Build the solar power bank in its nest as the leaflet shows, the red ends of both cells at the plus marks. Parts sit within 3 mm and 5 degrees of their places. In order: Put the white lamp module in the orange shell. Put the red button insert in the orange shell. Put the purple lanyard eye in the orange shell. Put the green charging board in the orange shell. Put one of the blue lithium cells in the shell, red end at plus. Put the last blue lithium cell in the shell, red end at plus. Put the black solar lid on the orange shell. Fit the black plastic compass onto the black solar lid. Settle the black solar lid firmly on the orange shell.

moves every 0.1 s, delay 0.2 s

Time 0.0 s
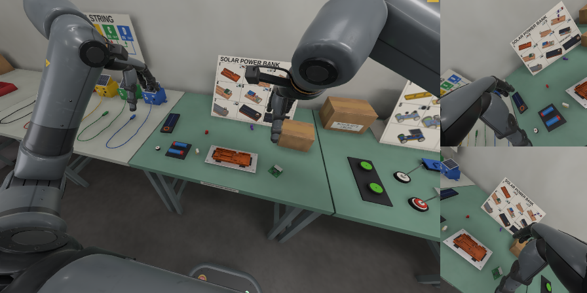C548 R535564330497600500527500596096t517487622i529606624m506607625r482607621e608538273 L444562358499600503478503403096t517513622i529394623m506393625r482393621e394582290

hold
B505500500
B518500500
B534500500
B546500500
B550500500
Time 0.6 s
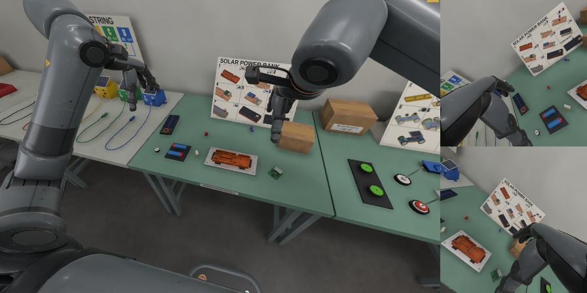C547 R535563330497600501527500596096t517487622i529606624m506607625r482607621e609538274 L444561358499600504478504403096t517513622i529394623m506393625r482393621e394582292

B545500500
B534500500
B518500500
hold
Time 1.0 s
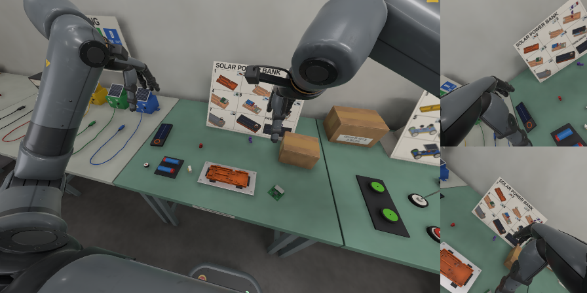C548 R535564329497600500527501596096t517487622i529606623m506607625r482607621e608538271 L444562358499600503478503403096t517513622i529394623m506393625r482393621e394582289

hold
hold
hold
hold
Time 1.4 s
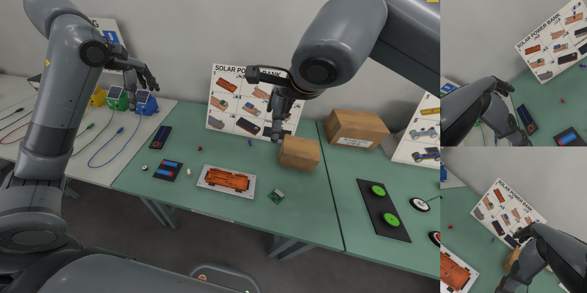C547 R535564330497600500527500596096t517487622i529606623m506607625r482607621e608538273 L444562358499600503478503403096t517513622i529394623m506393625r482393621e394582291

hold
hold
hold
Lm500503500
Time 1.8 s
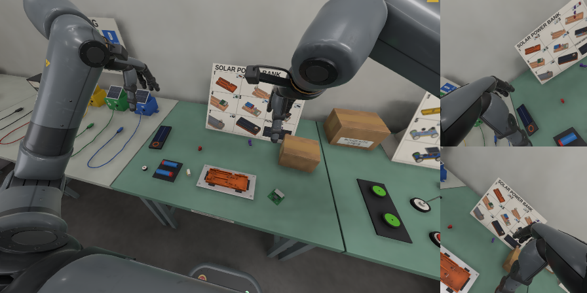C548 R535564330497600500527501596096t517487622i529606623m506607625r482607621e608538272 L444562358499600503478503403096t517513622i529394623m506393625r482393621e394582290

Lm500519498r501513502
Lm500547484r504545493
Li500501500m500556461r505560469
Lm500540455r503548451
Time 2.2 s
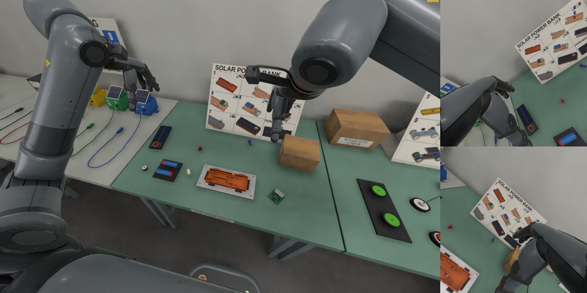C548 R535564330497600500527501596096t517487622i529606623m506607625r482607621e608538272 L444562358499600503478503403096t517513622i529394623m506406624r483401622e394582290

Lm500516468r501522455
hold
Lm500501496
Lt500497501i500503501r500500497
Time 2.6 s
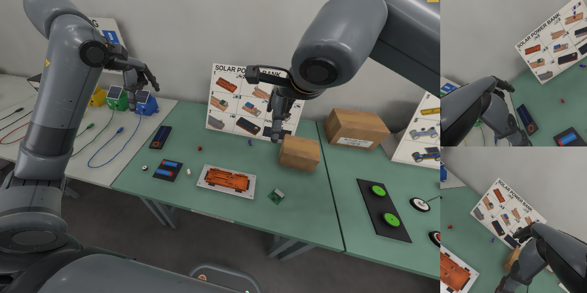C548 R535564330497600500527500596096t517487622i529606623m506607625r482607621e608538273 L444562358499600503478503403071t517513622i529395624m506456577r487459572e394582290

R502501499 L501501499
R504502498500499500500 L502504498t500499500i500504501e495498495
R509504496500498500500 L504508496500501500500t500496501i500504501e490496490
R514506494500497500500 L506512495500502500500t500494502i499508502m500500499r500500499e487495486
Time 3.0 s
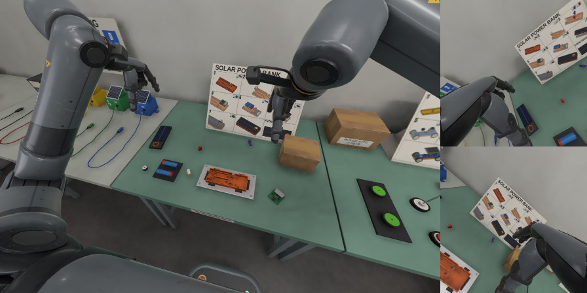C548 R536564330497600500527500596096t517487622i529606623m506607625r482607621e609538272 L444562358499600503478503403067t517511623i529398624m506456575r487460567e394582290

R520509492500496500500 L509517492500503500500t500498501i500502500e485495482
R525511491500496500500 L512522489500504500500t500496501i500501500e486498480
R528513490500495500500 L514525489500504500500t500489502i500508501m500500498r500500499
R528513489500495500500 L514526489500504500500t500499500i500502500m500500501r500500501
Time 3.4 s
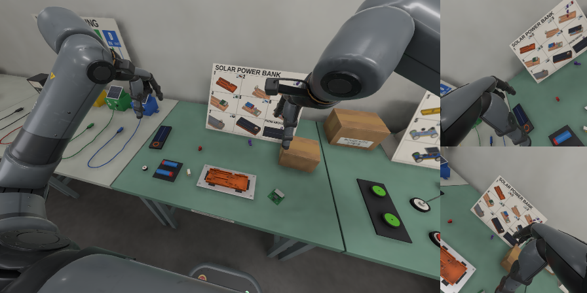C548 R542567327497600500522500598096t517487622i529606623m506607625r482607621e614539265 L447568355499600503474503403060t517507624i528403626m506456575r487459566e389580284

R528513490500495500500 L513526490500504499500t500496499i500502499m500500501
R527512490500495500500 L512526490500504499500t500500499i500501499
R527512490499495500500 L512526489500504500500t500494497i500507494
R528513490499495500500 L513525489500504500500t500495497i500505496
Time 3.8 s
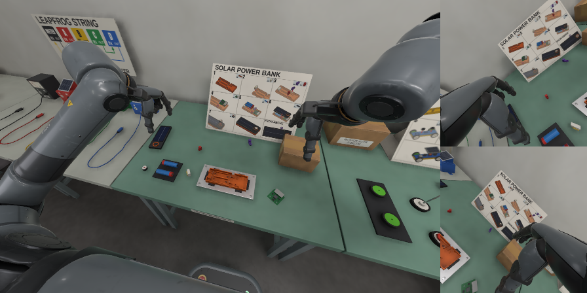C548 R554573323497600500514500599096t517487622i529606623m506607625r482607621e622541248 L453580350500600504469503405053t517501624i528407625m506456575r487460567e387584278

R528514489500494500500 L513525489500504500500t500494493i500505493
R528513489500494500500 L513526490500504500500t500495493i500505493
R527512490500495500500 L512525490500504500500t500496493i500505493
R526513490500496501500 L512524490500504500500t500496493i500505493e522535490
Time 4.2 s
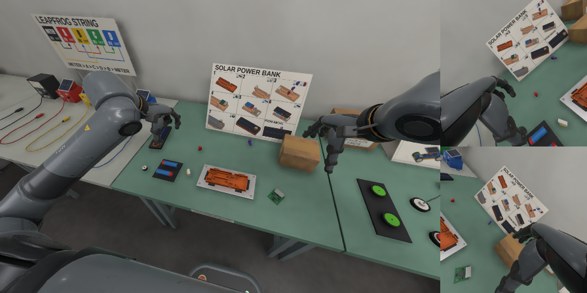C548 R565578319498600500507500600096t517487622i529606623m506607625r482607621e624535228 L458589346500600504464503407043t517494621i527414620m506456575r487459567e387589272

R526513490500495501500 L512524491500504500500t500495493i500504494e549561489
R527513490500495500500 L513525490500504500500t500495494i500505496e558560485
R524511492500496500500 L511521491500503500500t500495496i500505498e543538484
R515507495 L507513494500502501500t500495498i500504500e522518489
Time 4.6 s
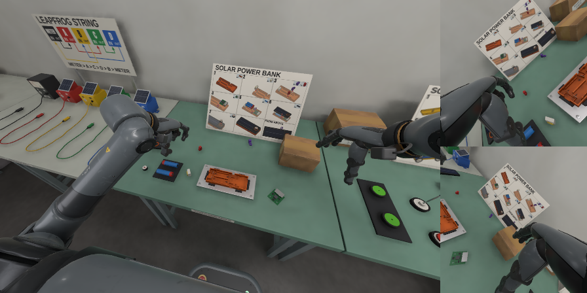C548 R577584314497600500498500600096t517487622i529606623m506607625r482607621e619522211 L464601341501600504457504410032t518487610i527422610m506456575r487459567e397604267

R509503497500499500500e498499494 L504508497t500495499i500504500
R508503497e503510493 L502507498499501500500i500504499m500500499r500500499e505504495
R507503497500499500500e507518494 L503507497t499500500i500501500m500499500
R503503498e507516497 L503504498500501500500t499500500i500501500m500499500
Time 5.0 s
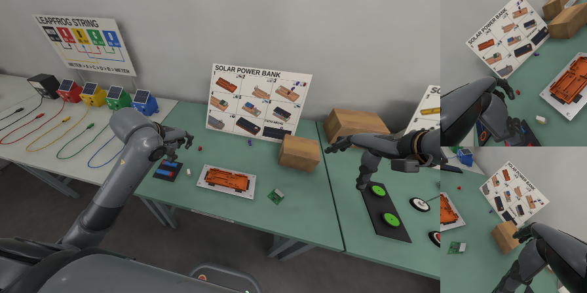C548 R584587312497600500495500600096t517487622i529606623m506607625r482607621e614517205 L467607339500600504455503411023t518481607i526427609m506456575r487459567e408614262

R500502499500499500500 L501501499t500496499i500504499m500500498r500500498
Re504508500 Lt500499500i500499500m500501500r500500501
Lr500500501e503502500
Re503508501 Lm500500501
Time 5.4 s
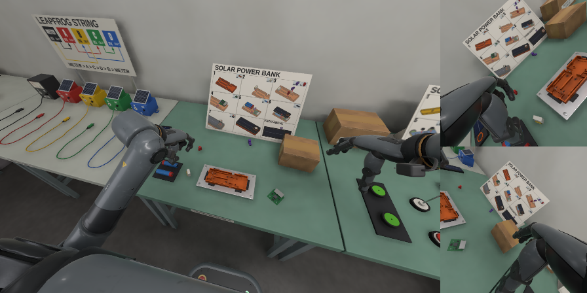C548 R585588311497600500494500600096t517487622i529606623m506607625r482607621e616523203 L467609338500600503454503411020t517479607i526430608m506456574r487459565e409615260

hold
Re502506501
Lt500499500i500501500
R503500500e502510498 L501502499
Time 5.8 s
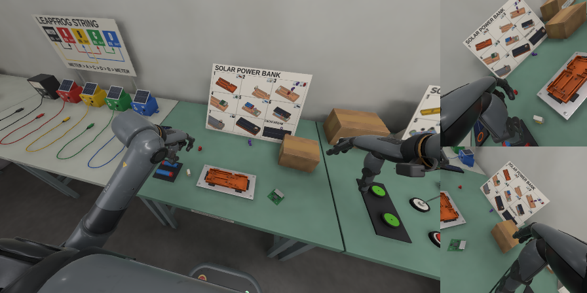C548 R585589311497600500494500600096t517487622i529606623m506607625r482607621e618526203 L467609338500600504454503411022t517480607i526427609m506456575r487459567e410615260

R505502498e503516497 L502504499t501495499i500505499m500500499r500500499
R503501499500499500500 L502503499t500497500i500503500m500500501r500501500e501502498
Lt501497499i500503499m500500499r500500499
Lt500502501i500500501m500500501r500500501
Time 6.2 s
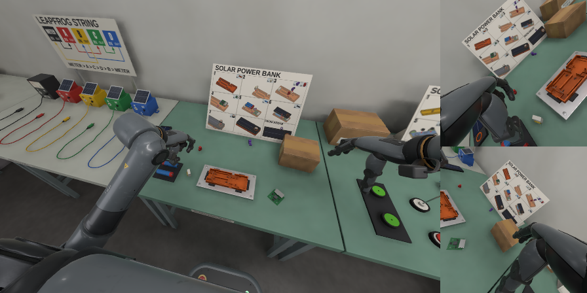C548 R586589311497600500493500600096t517487622i529606623m506607625r482607621e619531202 L468610338500600503454503411018t517477607i526430608m506456574r487459566e410616259

Lt500501500i500501500
Lt500502501i500499501
L500500499t500499500
L500500499500498500500t500499500e506503498
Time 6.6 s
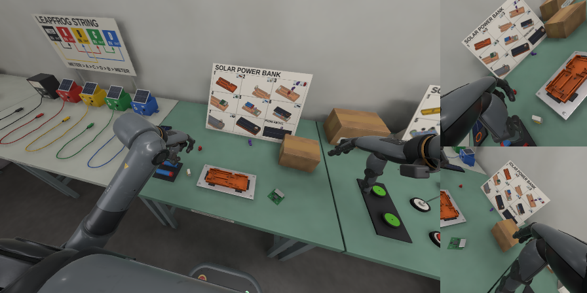C548 R586589311497600499493500600096t517487622i529606623m506607625r482607621e619532202 L468610337500600503454503411017t518477607i526432609m506456575r487460567e410616259

L500501499500495500500e514508497
L500502499500493500500e520510496
L500503498500490500500e519509495
L501504497500487500500t500501500
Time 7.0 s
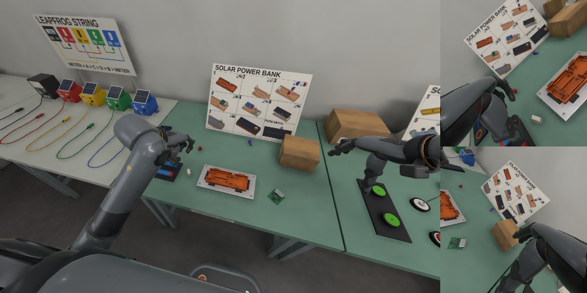C548 R586589311497600499493500600096t517487622i529606623m506607625r482607621e619532202 L468610337500600504458503409017t518476607i526431609m506456575r487460567e413617259

L501505497500485501500
L500506498500485501500
L500507498500485500500
L501508497500485500500i500499500
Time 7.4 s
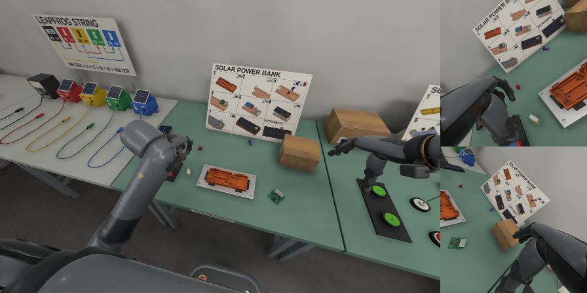C548 R586589311497600499493500600096t517487622i529606623m506607625r482607621e619532202 L468611337499600504474503403017t518477607i526431609m506456575r487460567e418620256

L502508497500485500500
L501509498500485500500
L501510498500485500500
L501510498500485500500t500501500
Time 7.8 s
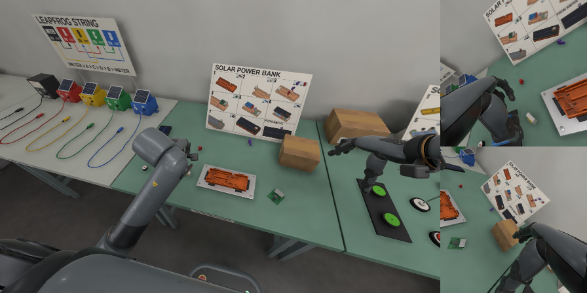C548 R586589311497600499493500600096t517487622i529606623m506607625r482607621e619532202 L468615337499600503500503400018t518477607i526430609m506456575r487460567e421621254

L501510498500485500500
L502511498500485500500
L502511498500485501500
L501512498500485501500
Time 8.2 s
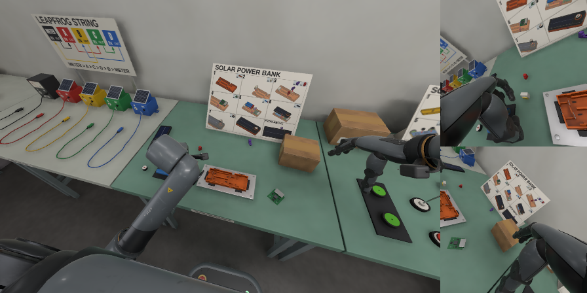C548 R586589311497600499493500600096t517487622i529606623m506607625r482607621e619532202 L468619337498600503520503402018t518478607i526430609m506456575r487460567e424623253

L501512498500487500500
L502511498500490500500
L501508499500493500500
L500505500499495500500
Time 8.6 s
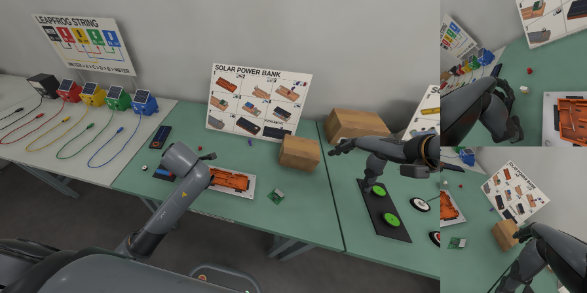C548 R586589311497600499493500600096t517487622i529606623m506607625r482607621e619532202 L468625336497600503542504409019t518478607i526430609m506456575r487460567e429624251

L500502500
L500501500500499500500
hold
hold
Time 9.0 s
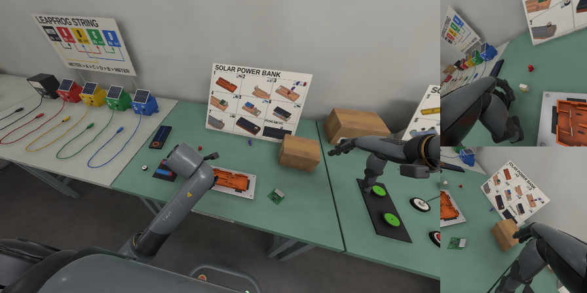C548 R586589311497600499493500600096t517487622i529606623m506607625r482607621e619532202 L468626336497600502548503412019t518478607i526430609m506456575r487460567e431624251

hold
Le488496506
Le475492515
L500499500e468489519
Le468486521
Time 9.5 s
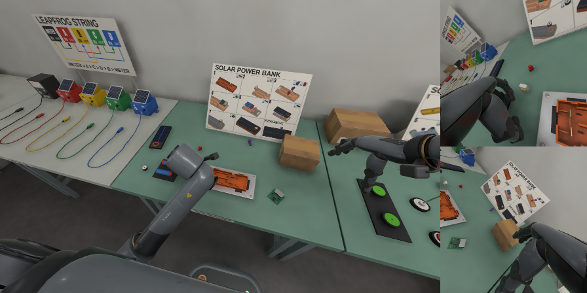C548 R586589311497600499493500600096t517487622i529606623m506607625r482607621e619532202 L468627336497600502548503412019t518478607i526430609m506456575r487460567e429624252

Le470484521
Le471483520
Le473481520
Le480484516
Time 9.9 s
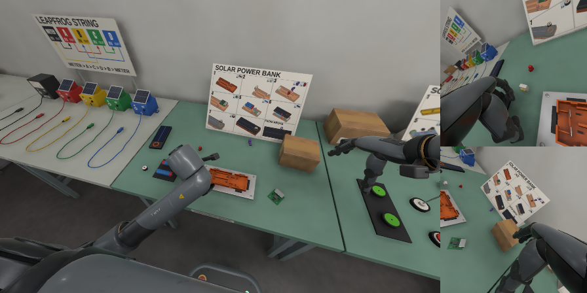C548 R586589311497600499493500600096t517487622i529606623m506607625r482607621e619532202 L469627336497600502548504412019t518478607i526430609m506456575r487460567e415618260

L500499502500498500500
L502497504500496499500e495492515
L504495505500494499500e486478529
L506494507500493499500e474451551
